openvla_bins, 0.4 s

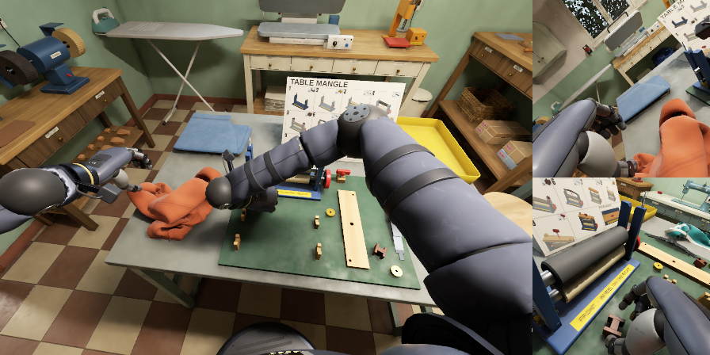R -11 68 680, -6 30 95, 99 -10 10, 26, tips 15 19 124, 15 75 125, 7 44 74, -10 40 66, -21 39 60. L -318 -3 541, 5 36 93, -15 93 -35, 44, tips 15 -17 125, 21 -77 126, 4 -76 125, -12 -77 122, -27 -79 109. Base. Camera 614, 0 -66 -76

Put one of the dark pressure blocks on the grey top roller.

128 136 138 128 127 127 69 128 128 128 128 128 128 128 128 128 128 128 128 128 128 128 128 128 128 128 128 128 117 128 128 128 128 128 128 128 128 128 128 128 128 128 128 128 128 128 128
